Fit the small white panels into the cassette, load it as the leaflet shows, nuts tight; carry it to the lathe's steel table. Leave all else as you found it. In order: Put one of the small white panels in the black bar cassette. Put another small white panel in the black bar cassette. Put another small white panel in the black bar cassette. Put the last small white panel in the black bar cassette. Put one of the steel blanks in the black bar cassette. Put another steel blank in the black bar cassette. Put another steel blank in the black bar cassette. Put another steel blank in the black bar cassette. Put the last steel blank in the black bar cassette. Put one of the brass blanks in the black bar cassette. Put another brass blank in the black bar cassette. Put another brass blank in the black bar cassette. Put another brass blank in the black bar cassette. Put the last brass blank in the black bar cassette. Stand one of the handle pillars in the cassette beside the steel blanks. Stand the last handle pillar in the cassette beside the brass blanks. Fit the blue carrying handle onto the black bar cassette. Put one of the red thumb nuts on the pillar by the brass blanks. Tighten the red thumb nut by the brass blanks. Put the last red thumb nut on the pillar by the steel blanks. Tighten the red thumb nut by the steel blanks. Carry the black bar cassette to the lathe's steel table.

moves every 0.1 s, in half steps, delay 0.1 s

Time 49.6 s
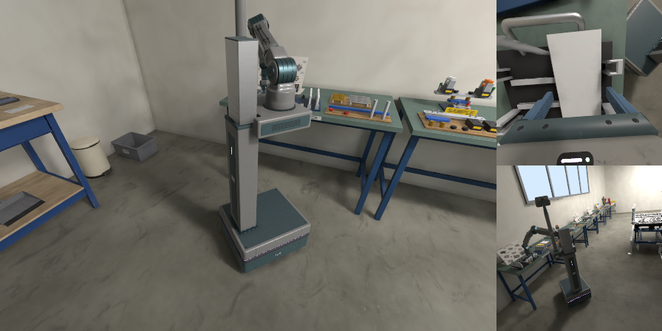C535 R533634668510599496462500408102e511517605

hold
hold
hold
R500500500500500500460
R500500500500500500460
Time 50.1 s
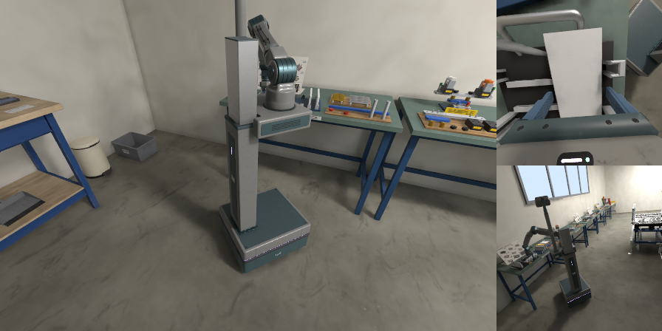C535 R533636667510599496462500408102e511518606

R500500500500500500460
R500500500500500500490
R500500500500500500490
R500500500500500500490
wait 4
R500472500
R498442500
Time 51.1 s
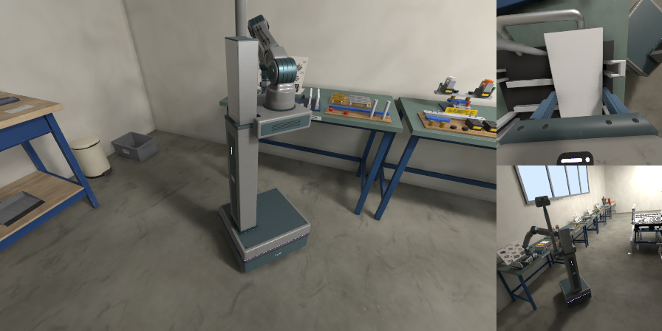C535 R533636667510599496462500408084e512518606

R500412500498500502500
R502402498492500505500e506454475
R500424494477502514500
R495460486462504523500
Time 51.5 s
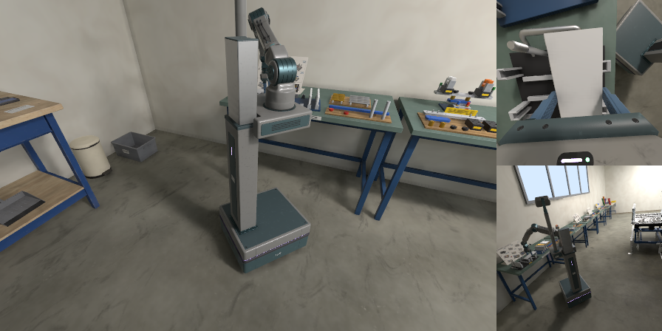C535 R533620667508599494462498408084e512509601

R493486484452504530500
R493494482450504532500
R493498482452504530500
R495506484460504525500
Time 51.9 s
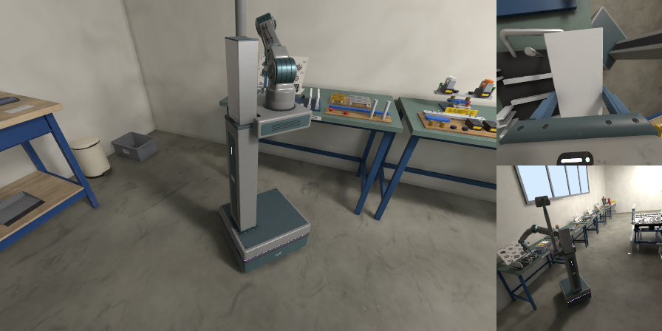C535 R531614664489593464463463415084e523518609

R497524490473502518500
R500540496487502509500
R500550498
R500550498500500502500
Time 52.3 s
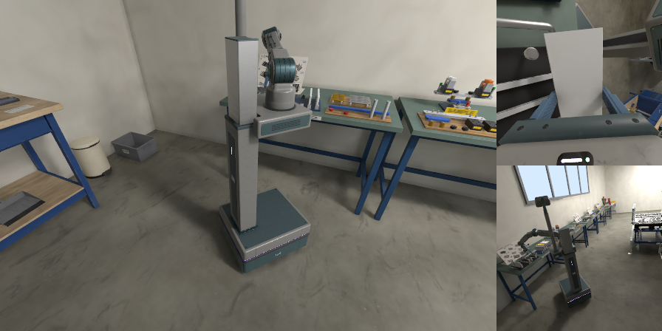C535 R531619662477581446468442425084e531533615

R500538498
R500526498500500500500
R498518498
R498514498
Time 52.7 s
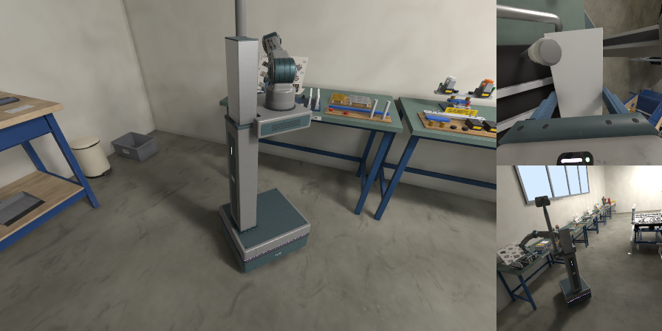C535 R530627662476581446468441426084e532538617

R500508498
hold
R500498500
hold
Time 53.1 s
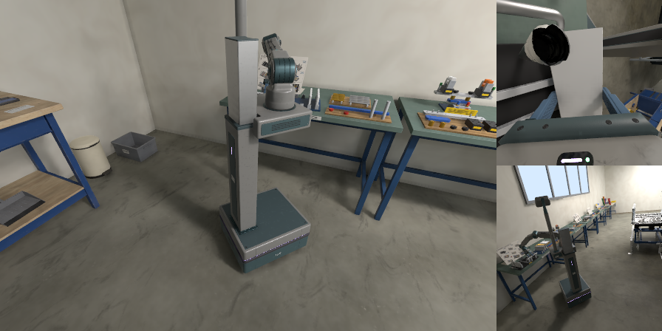C535 R530629662477581446468441426084e532539617

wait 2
R500498496500500500514
R500496494500500500513
hold
R500498498
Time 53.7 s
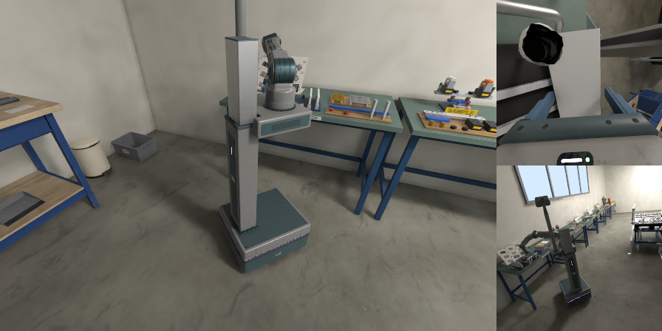C535 R530629661476581446468441426098e531539617

R502492504
R505484510
R505480514
R507478516
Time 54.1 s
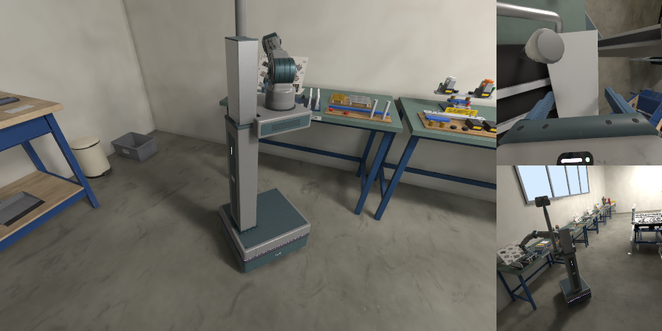C535 R530627662477581446468441426098e532538617

R507470518
R507464520
R510462523
R510466521
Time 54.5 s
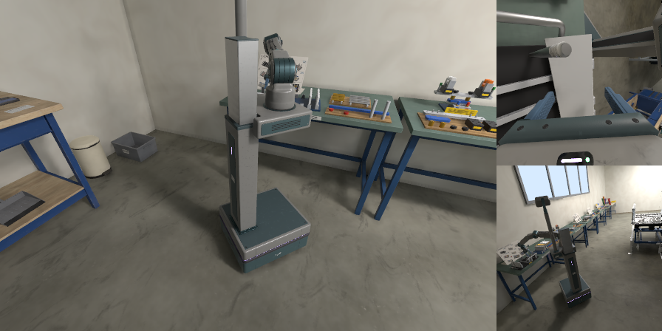C535 R532621666477581446468441426097e534540617

R507478514
hold
hold
hold
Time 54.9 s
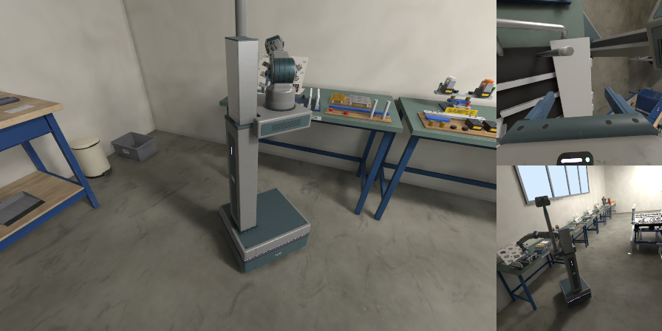C535 R533617669477581446468441426097e536542617

hold
R497498488510500495460
R494496474521500490460
R489488459533500488460
R490488449537500485471e435362437
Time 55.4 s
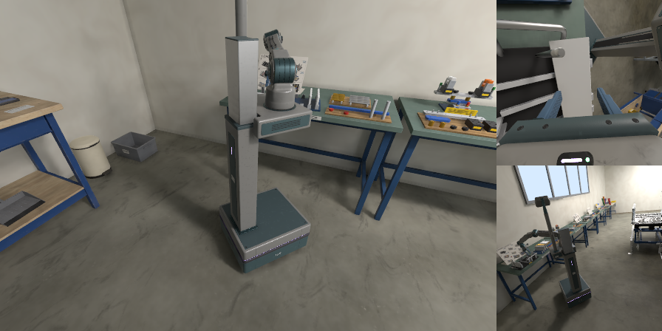C535 R533617667479585452466448422057e532531615

R490484443543500481500
R485482437547498479500
R487478435551498478500
R491480436549500480500
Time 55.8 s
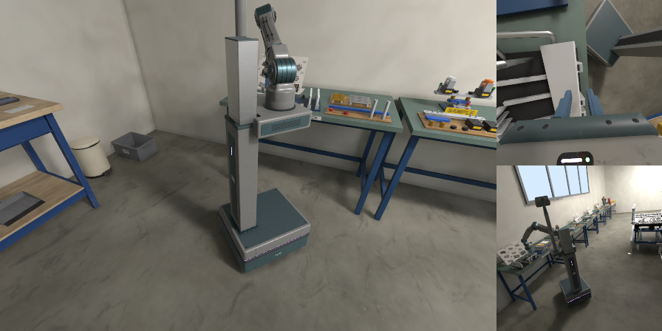C535 R530614656491598480462478410028e519502599

R494488448543500483500
R496496466535500485500
R499500482529500486500
R501502490523500488500
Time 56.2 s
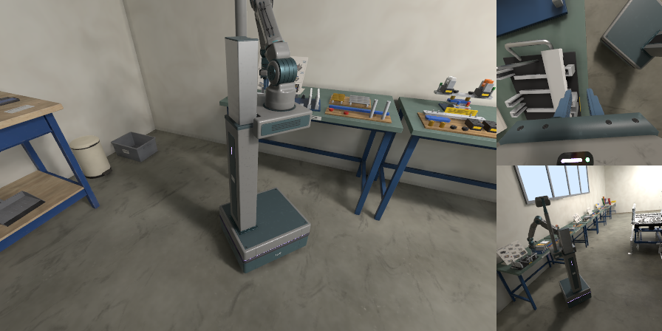C535 R528611645503599512462512408028e513486581

R502504496521500490500
R502508500521500490500
R502508502521500490500
R502510504521500490500
